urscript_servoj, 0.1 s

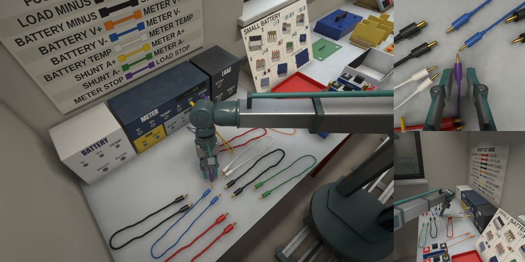R joints 46 85 169 169 21 -92 -108, 646 -490 29, 18 34 -93, 89 -46 0, 23. Torso joints 680. Base. Camera 850 -234 700, -33 -51 -80, -79 61 -6
servoj([0.7950, 1.4825, 0.169, 0.169, 0.3687, -1.6053, -1.8929])
rq_move(194)
set_torso([0.680])
set_base([0.000, 0.000, 0.0000])

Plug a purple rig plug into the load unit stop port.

servoj([0.7950, 1.4717, 0.169, 0.169, 0.3676, -1.5948, -1.8989])
set_base([0.000, 0.000, -0.0005])
